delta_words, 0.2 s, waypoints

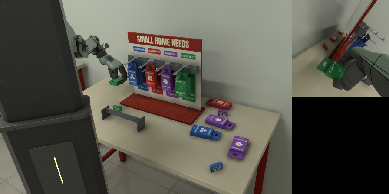R -223 652 1470, 5 100 7, 83 0 -56, 52, tips 20 19 149, 31 90 150, 9 91 150, -13 52 67. Base. Camera 1522, -4 47 88, 100 9 0

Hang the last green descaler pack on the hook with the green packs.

R near 2 tipaway 2 close 15t501516498i499492499m500492498r500500500 B500500500
